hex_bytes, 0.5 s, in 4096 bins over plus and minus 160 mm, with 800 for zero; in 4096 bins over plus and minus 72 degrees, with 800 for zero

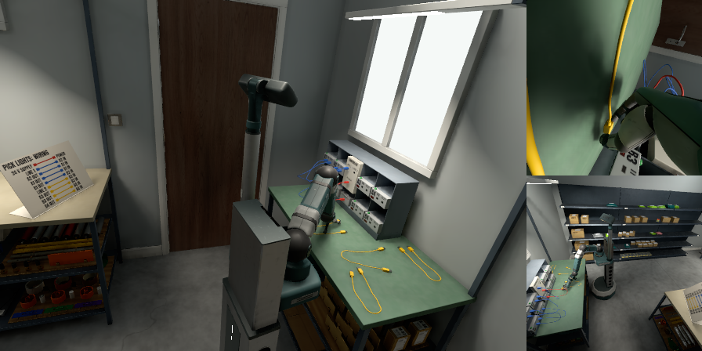R 523 906 1441, 81 50 30, -40 10 91, 16, tips 15 25 124, 15 68 126, 7 44 74. Base. Camera 918, 4 41 91, 100 -10 0

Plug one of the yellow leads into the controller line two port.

800800800800800800F478038578028107AF7FD800800800800800800
